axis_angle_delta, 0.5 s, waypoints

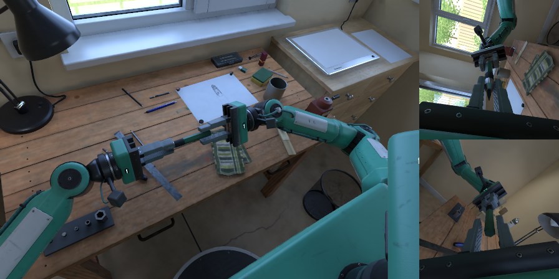R 450 -20 220, 0 100 0, 51 0 86, 25. L 453 78 220, 0 -100 0, -8 0 -100, 15. Base. Camera 158 205 699, 46 -39 -80, -48 -87 14

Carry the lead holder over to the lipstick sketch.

right position: 0.2 3.4 0.0; rotation: -0.29 0.93 -0.21 0.1; gripper: 2.1
left position: 0.0 0.0 0.0; gripper: 0.8
base: 0.0 0.0 0.0
